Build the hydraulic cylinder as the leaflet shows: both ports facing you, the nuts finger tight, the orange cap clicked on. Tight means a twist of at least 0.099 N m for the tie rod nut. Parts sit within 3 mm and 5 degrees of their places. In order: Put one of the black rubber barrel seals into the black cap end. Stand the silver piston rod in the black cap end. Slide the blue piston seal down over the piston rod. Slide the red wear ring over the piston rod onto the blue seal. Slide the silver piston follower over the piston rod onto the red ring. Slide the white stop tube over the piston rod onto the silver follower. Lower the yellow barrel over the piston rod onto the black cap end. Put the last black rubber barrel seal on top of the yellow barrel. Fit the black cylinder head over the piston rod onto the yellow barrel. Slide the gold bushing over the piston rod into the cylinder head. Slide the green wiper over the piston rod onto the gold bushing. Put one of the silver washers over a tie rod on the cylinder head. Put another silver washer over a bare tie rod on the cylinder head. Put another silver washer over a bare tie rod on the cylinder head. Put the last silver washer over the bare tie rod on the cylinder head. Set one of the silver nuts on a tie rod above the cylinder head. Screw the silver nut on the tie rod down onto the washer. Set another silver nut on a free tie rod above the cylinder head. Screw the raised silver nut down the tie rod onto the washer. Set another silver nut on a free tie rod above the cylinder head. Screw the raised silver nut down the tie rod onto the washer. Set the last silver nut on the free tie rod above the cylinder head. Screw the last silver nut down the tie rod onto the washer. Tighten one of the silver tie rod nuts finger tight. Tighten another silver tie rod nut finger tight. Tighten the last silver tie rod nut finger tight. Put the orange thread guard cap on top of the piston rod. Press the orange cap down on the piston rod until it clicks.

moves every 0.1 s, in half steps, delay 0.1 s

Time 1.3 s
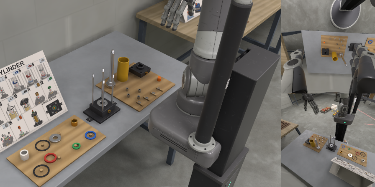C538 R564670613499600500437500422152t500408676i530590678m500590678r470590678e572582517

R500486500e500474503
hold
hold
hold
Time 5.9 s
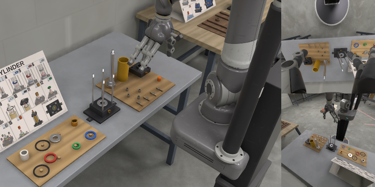C538 R537695558499600501428500431130t500421676i530625657m500575678r470625657e587575491

R425546440500504503500t500508500m500495500
R427546441500504503500t500504500m500495500
R427546441499506502500t500507500m500495500
R427548441499506502500t500501501m500495501
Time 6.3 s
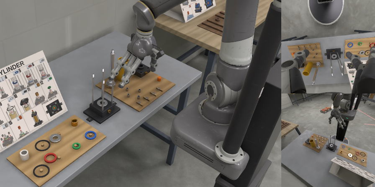C538 R520706545500600501425501433118t500427676i530625657m500569678r470625657e583576498

R427548441500504503500t500508502i500495505m500483501r500495505e459514554
R427548438500504503500t500501500i500500501m500496500r500500501
R428548439499504502500t500507499m500497499
R427548441499504502500t500503499i500501499m500495499r500501499
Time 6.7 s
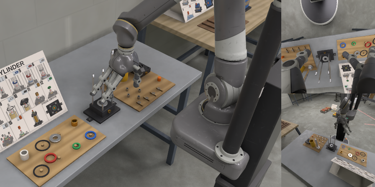C538 R504717531500600501422501437102t500432677i530623659m500557679r470623659e572579510

R427548441500504503500t500512500i500497502m500479498r500497502
R428548439500504503500t500504500i500502498m500498500r500502498
R430546441500506503500t500504499m500502500
R428546442500506503500t500502499
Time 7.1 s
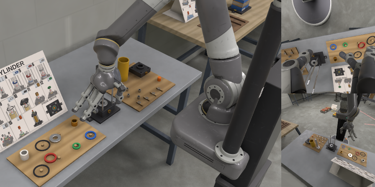C538 R488728517500600501420501440083t500439676i530619662m500546678r470619662e555587517

R427548441500504503500t500507500m500499500
R427548441500504503500t500505500i500503497r500503497
R427548441499504502500t500505500m500495500
R428548439499504502500t500505500
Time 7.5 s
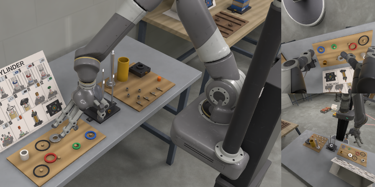C538 R472738503500600501417500444084t500444676i530622659m500551678r470622659e537596516

R427546441500506503500t500505500m500495498
R427546441500506503500t500505500m500496497
R428546442500504503500t500505498m500495493
R428546442500504503500t500505497
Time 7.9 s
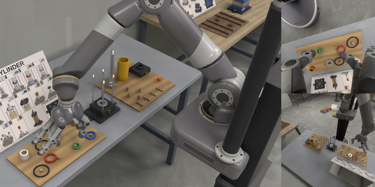C538 R456749489500600500415500447073t500449676i530621660m500545676r470621660e521609511

R430548443500504503500t500505494m500496493
R432552448500504503500t500505493
R440550454500504503500t500505492m500498496
R460542470t500506496i500503497m500495499r500503497
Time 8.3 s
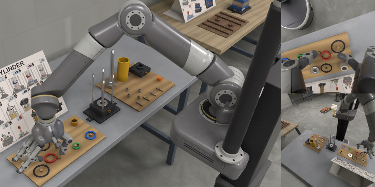C538 R440760476500600500413500450060t500456671i530621660m500539668r470621660e508624502

R479532485500502503500t500507500i500500499m500488497r500500499
R490518497t500499500i500504497m500501499r500504497
R496508499t500499500m500501499
Rt500497498i500505496m500507501r500505496
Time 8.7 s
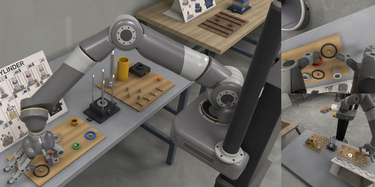C538 R434768471500600501412500452046t500462667i530619662m500532665r470619662e503633498

Rt500498498i500504496r500504496
hold
Rm500501500
Ri500501499r500501499
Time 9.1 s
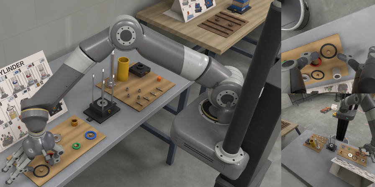C538 R434768471499600501412500452055t500460664i530624658m500538666r470624658e503633498

hold
hold
R498516499
R496530499
R496530499
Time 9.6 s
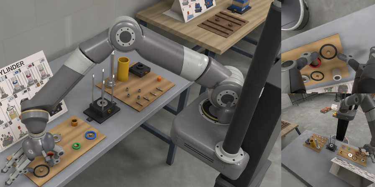C538 R434770471499600501412500452056t500459664i530625657m500539666r470625657e503634498

R498520499
hold
Rt500502498m500496494
Rt500505495m500494495
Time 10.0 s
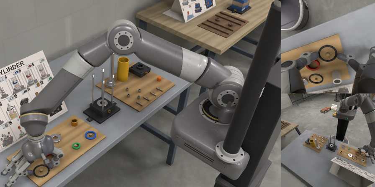C538 R433773471499600501412500452056t500459663i530625657m500539665r470625657e501637497

R500512500m500495496
Rm500496498
Rt500499504i500499501m500499500r500499501
Rt500502504i500495505m500496499r500495505
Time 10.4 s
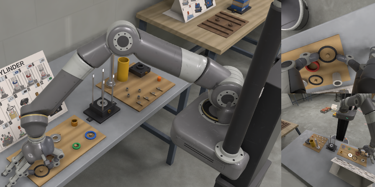C538 R433774471499600501412500452049t500461658i530625657m500534660r470625657e501638497

Ri500493506r500493506
R500502500t500504500i500493506m500494498r500493506
R502488501i500492506r500492506
R504472508i500492506r500492506
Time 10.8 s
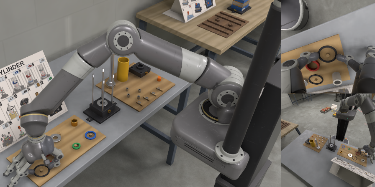C538 R433773471500600501412500452050t500461661i530618663m500534661r470618663e501637497

R515456530503496503500i500492506r500492506
R530450552505492504500i500492505r500492505
R538448567505492504500e539436537
R542448575507492503500e544436538
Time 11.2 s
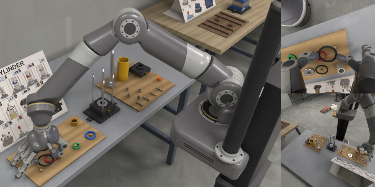C538 R438764479497600503414499448049t500461661i530608670m500534661r470608670e506628500

R544446576507492503500t500504498i500496502r500496502
R545446575507492503500i500495502m500495498r500495502
R544448576507490503500
R544448576507490503500i500497502r500497502
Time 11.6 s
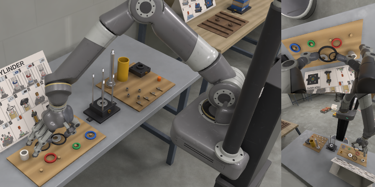C538 R447752497492599508418499443049t500461661i530602673m500534661r470602673e517613508

R542448575509492502500
R542446575507492503500
R543448574507490503500
R545448575507490503500
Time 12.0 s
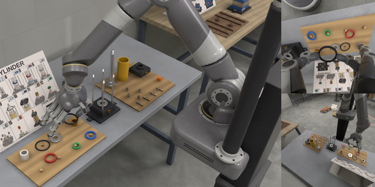C538 R457740514488598513423499437049t500462661i530600674m500535661r470600674e531601513

R544448576507492503500
R542448578508492506500
R544448579506492505500
R542448578506492505500
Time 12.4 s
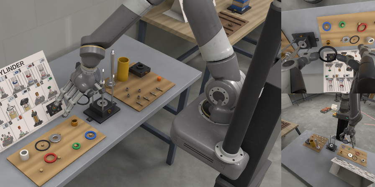C538 R467728531482597517428499431049t500462661i530600674m500535661r470600674e546591515

R541448580506492505500
R542448578506492505500
R544450576506490505500
R544456576506490505500
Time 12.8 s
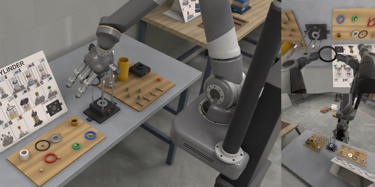C538 R476716549476595520433499426049t500462661i530600674m500535661r470600674e561584516

R541476574506492505500
R537502566505494507500
R523538542507496508500
R509566515508500509500
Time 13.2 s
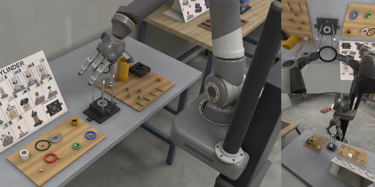C538 R484713564470593523437499422049t500462661i530600674m500535661r470600674e570582517

R500562497508500509500
R498536496506500505500
R500518497505500504500
R501516498505500504500
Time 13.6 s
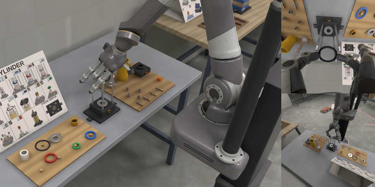C538 R485724565466590527438500422049t500462661i530600674m500535661r470600674e563584518

R500518497505500504500
R500518497502500504500
R501518498502500504500
R502516501505500504500
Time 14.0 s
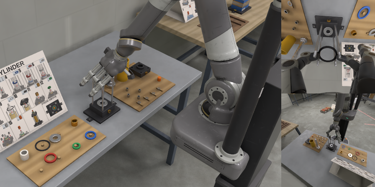C538 R485728565463588529438499422049t500462661i530600674m500535661r470600674e557585514

R498516499503500503500
R500516497503500503500
R502516501505502504500e454514455
R500524500507500508500e440524447
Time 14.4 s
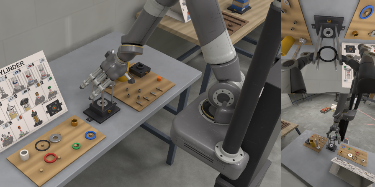C538 R485732565461587531438500422049t500462661i530600674m500535661r470600674e549587507

R498532499508500509500e430536446
R500536500510500510500e428542449
R502536501511500512500e430546459
R502540501511500512500e430554466
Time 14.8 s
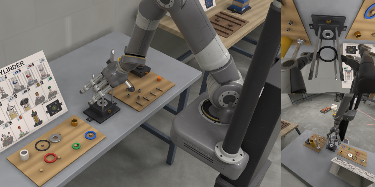C538 R484739565454582535438499422049t500462661i530600674m500535661r470600674e535594497

R503558500511500514500e415576472
R503570500511500514500e413590481
R503560500e435574491
R504540498503500503500
